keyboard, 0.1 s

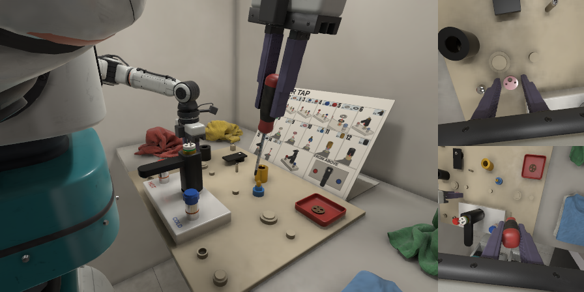R 85 80 389, -11 98 18, 52 21 -83, 29. L -97 357 705, 0 100 0, 53 -1 -85, 44. Base. Camera 382, -1 36 93, 100 2 0

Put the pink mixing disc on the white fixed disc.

R> x28 L> x14
